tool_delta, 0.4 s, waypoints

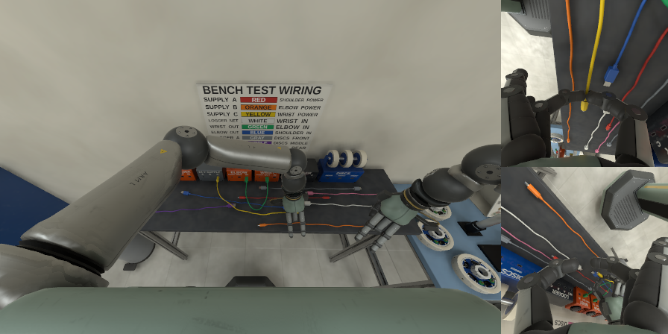R 397 545 214, -17 98 5, -58 -6 -81, 15, tips 0 -17 129, 23 100 131, 0 16 131, -23 96 135. L 174 661 286, 18 98 -5, -3 6 100, 0, tips 0 11 129, 23 -88 140, 0 -5 131, -23 -87 140. Base. Head 0 51. Camera 708, 0 78 63, 100 0 0

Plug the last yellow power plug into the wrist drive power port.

R500500500t500500501i500503497m500500500r500504496 L516520473494498466501t500497498i500501500m500505497r500500500 B500500500 E500499
